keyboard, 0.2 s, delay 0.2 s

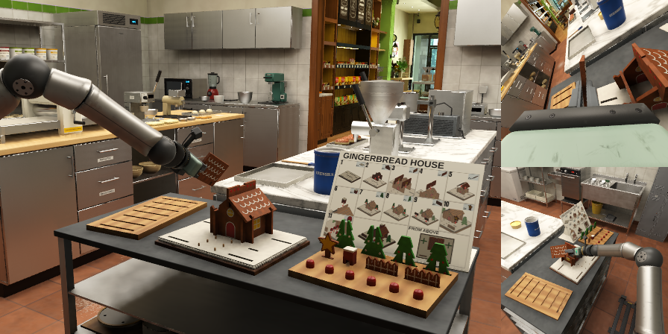R -148 296 1454, 38 35 86, 71 48 -51, 7. Base. Camera 525, 0 20 98, 100 -1 0

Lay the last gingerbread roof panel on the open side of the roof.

> d12 f23 s17 i9 e6 j1 x7
